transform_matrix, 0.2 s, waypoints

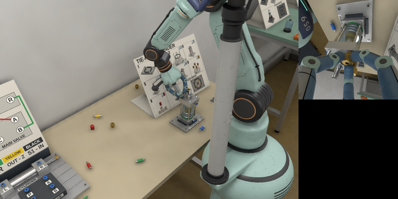R 318 13 163, -29 -38 -88, 85 -52 -5, 16, tips 0 -16 146, 14 5 145, -15 10 147. Base. Camera -421 741 916, 64 -47 -61, -60 -80 0
matrix: 0.434 0.854 -0.287 0.318 0.764 -0.518 -0.385 0.013 -0.477 -0.052 -0.877 0.163; gripper: 0.016; thumb: 0.000 -0.016 0.146; index: 0.014 0.005 0.145; middle: -0.015 0.010 0.147
base: 0.000 0.000 0.000

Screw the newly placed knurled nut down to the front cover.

matrix: 0.778 0.560 -0.286 0.318 0.441 -0.810 -0.386 0.012 -0.448 0.174 -0.877 0.163; gripper: 0.001; thumb: 0.000 -0.010 0.144; index: 0.010 0.006 0.145; middle: -0.010 0.004 0.144
